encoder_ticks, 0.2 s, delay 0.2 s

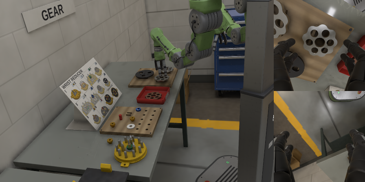R joints 31 -38 94 62 106 163 -14, 376 -373 144, 0 0 -100, 0 100 0, 126, tips 18 -74 147, 18 74 147, -18 74 147, -18 -74 147. L joints -19 21 24 67 120 148 103, 556 33 67, 0 0 -100, -81 59 0, 105, tips 19 60 147, 18 -61 147, -18 -61 147, -18 61 147. Torso joints 767. Base. Camera -619 1220 761, 70 -57 -44, -68 -72 -14
2398,1616,3112,2758,3257,3908,1883,126,18,-74,147,18,74,147,-18,74,147,-18,-74,147,1831,2288,2327,2812,3417,3727,3220,105,19,60,147,18,-61,147,-18,-61,147,-18,61,147,767,0,0,2048

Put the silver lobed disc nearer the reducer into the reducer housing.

2397,1617,3112,2758,3257,3908,1883,126,18,-74,147,18,74,147,-18,74,147,-18,-74,147,1830,2299,2284,2820,3458,3675,3268,105,19,60,147,18,-61,147,-18,-61,147,-18,61,146,767,0,0,2048
